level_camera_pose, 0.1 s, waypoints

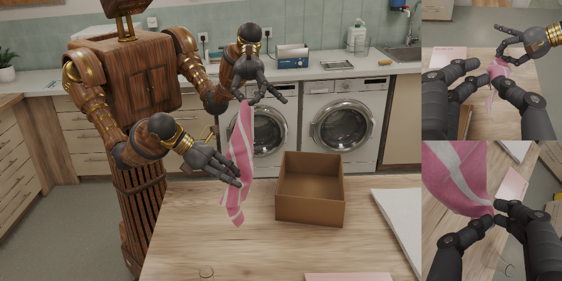R 3 543 793, 70 71 -9, 41 -50 -76, 0, tips 0 -7 144, 23 12 147, 0 10 146, -23 103 129. L 73 374 931, -12 64 -76, -99 0 16, 0, tips 0 8 144, 23 -25 147, 0 -9 145, -23 -103 128. Camera 827, -4 47 88, 100 9 0
R501636448570571491541450424000t500500500i500500500m500500500r500500500 L518593483488564424401500516000t500500500i500500500m500500500r500500500

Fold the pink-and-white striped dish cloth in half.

R500635448570571489540449424056t500470501i500519500m500525500r500500499 Lt500496499m500506498
